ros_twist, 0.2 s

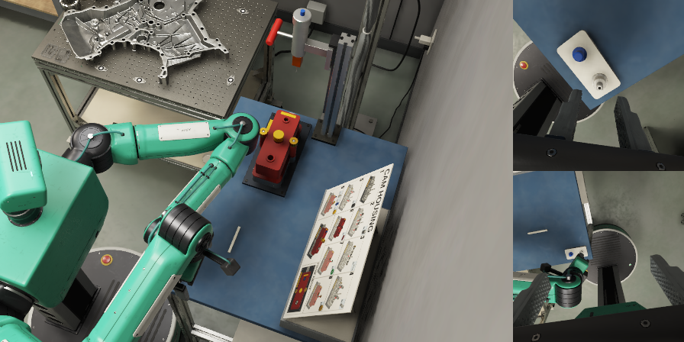R 501 -19 523, 0 0 -100, 0 -100 0, 110. L 342 93 99, -1 0 -100, 70 -71 0, 37. Base. Camera 747 -351 1672, -16 45 -88, 94 34 1

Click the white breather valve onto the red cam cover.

right_twist: {linear: {x: -0.001, y: 0.002, z: 0.000}, angular: {x: 0.00, y: 0.00, z: 0.00}}
right_gripper: {position: 0.110}
left_twist: {linear: {x: -0.004, y: -0.007, z: -0.044}, angular: {x: 0.02, y: -0.01, z: 0.02}}
left_gripper: {position: 0.037}
cmd_vel: {linear: {x: 0.000, y: 0.000}, angular: {z: 0.00}}
